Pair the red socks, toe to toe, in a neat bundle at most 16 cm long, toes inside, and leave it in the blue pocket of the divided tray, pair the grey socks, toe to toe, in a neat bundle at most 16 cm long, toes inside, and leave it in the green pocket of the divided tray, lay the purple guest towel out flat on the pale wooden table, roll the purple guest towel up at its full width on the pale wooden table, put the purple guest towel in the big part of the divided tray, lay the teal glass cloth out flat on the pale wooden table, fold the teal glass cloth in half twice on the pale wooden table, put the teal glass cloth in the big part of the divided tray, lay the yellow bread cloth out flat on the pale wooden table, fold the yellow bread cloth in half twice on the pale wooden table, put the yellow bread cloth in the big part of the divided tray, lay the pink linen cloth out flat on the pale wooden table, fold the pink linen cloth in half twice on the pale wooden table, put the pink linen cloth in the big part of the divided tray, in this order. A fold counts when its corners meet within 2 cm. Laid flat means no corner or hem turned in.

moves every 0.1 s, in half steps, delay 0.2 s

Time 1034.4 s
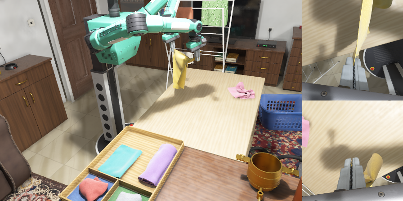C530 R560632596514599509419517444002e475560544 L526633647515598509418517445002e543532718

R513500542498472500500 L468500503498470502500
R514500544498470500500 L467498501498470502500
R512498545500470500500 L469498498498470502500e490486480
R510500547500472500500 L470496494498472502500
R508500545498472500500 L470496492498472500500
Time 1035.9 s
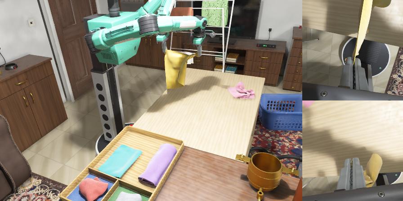C530 R567633616507599512453514413002e487565558 L512633646507599512452514413002e538526710

hold
hold
hold
hold
hold
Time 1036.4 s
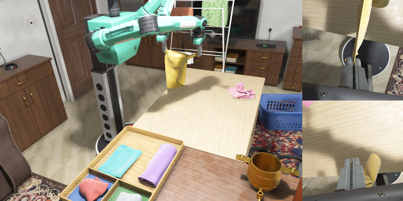C530 R567633616507599512453514413002e487565558 L512633646507599512452514413002e538526710

hold
hold
R490498484498498500500 L489498486498498500500
R480496465 L481498469
R471496443496500501500 L474500444498500502500
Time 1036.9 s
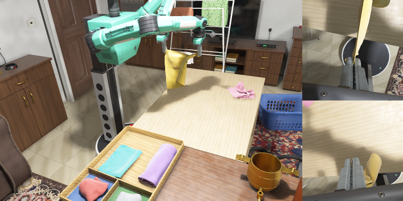C530 R567633615507599512453514413002e486565557 L512633645507599512452514413002e538526709

R466498427497500503500 L468502425497500503500e493506428
R462498420497500503500e463494453 L464502418e488506423
R461498420497500503500e459492453 L464498420494500501500e487508429
R461496424 L463496424495500503500e490512433
R464498428497500503500 L464498426495500503500e488512433
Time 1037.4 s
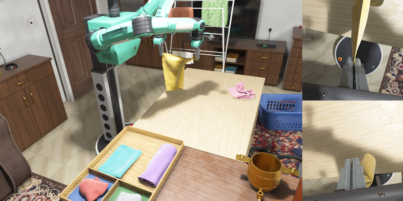C530 R559632597505599509453511413002e477563545 L504633627506599509452511413002e535527692

R466500426495500503500 L464500426495500503500e485516432
R464500426495500503500 L465502424494500501500e484518434
R464500426495500503500 L466500427494500501500e483518438
R464502426 L465498432e482518443
R464500426496500501500 L465498432495500503500e482520445
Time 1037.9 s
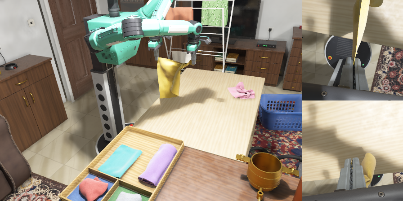C530 R550633578503600506452507412002e466562534 L495633608504600506452507413002e530530675

R464498428494500501500 L465500430495500503500
R465498432495500503500 L463500430495500503500
R463502434495500503500 L461502433
R461500435495500503500 L460504435494500501500e472522447
R460498435 L460506439494500501500e471520449
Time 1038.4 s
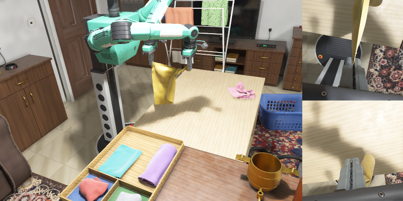C530 R541633559502600502452503412002e454563525 L486633589501600503452503413002e524535660

R460500435495500503500 L462506437493498504500e473526451
R461506433493500504500 L461510435493498504500e477532450
R463522432491500504500 L463520434491500504500e477538450
R465532434493500504500 L464528438491500504500e488552452
R470532447493500504500 L470528447493500504500e501562459
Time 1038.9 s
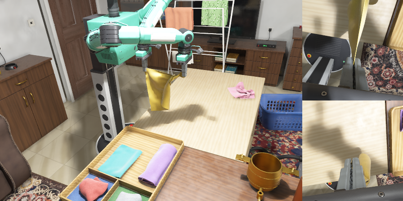C530 R530635541499600497452497412002e442564518 L476636571499600498452497412002e517541647

R478520466495500503500 L478520462495500503500e510556469
R489508486 L488510482e509536484
hold
L499498504498500500500
R498496502498500500500
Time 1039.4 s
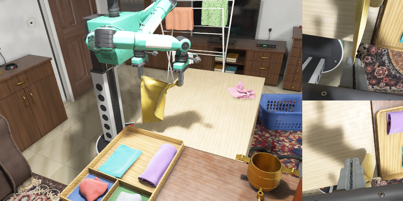C530 R526641532497600494452494412002e438567516 L471641562497600494452493412002e517552640

hold
R498498502
hold
hold
hold
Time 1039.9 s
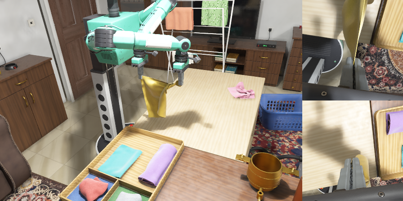C530 R526641532497600494452493412002e438567516 L471641562497600494452493413002e517552640

hold
hold
hold
hold
hold
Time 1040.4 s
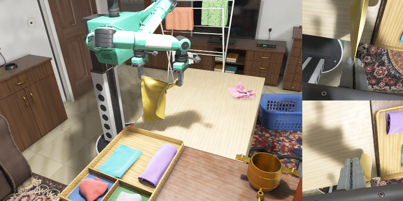C530 R526641532497600494452493412002e438567516 L471641562497600494452493413002e517552640

hold
hold
hold
hold
hold
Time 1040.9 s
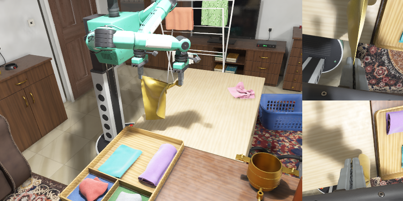C530 R526641532497600494452493412002e438567516 L471641562497600494452493413002e517552640

hold
hold
hold
hold
R502508510496500501500 L502508510496500501500
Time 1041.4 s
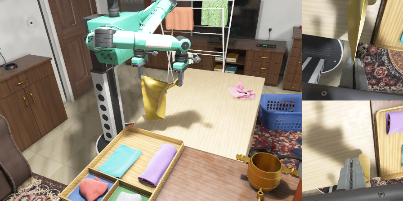C530 R526641532497600494452493412002e438567516 L471641562497600494452493413002e517552640

R506520517495500503500 L505522515495500503500
R512534528491500506500 L511536524491500504500
R515542534487500507500 L515544530487500507500
R516546537487500507500e554506525 L517546533487500507500
R516546537489500504500e553508526 L515546534489502506500e528510518
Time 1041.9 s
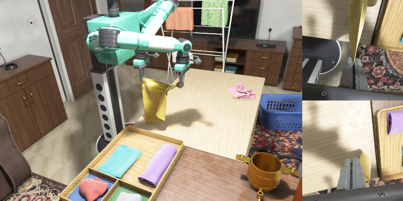C530 R528647536493599488452486413002e445568519 L473648566494599488452486413002e522553643

R514544536491500504500 L518544535491502504500e524508517
R513544534493500504500 L520542537492500502500
R514542538493500504500 L521540539493498504500
R517542541493500504500 L521538542493500504500
R519538541493500504500 L522538544493500504500
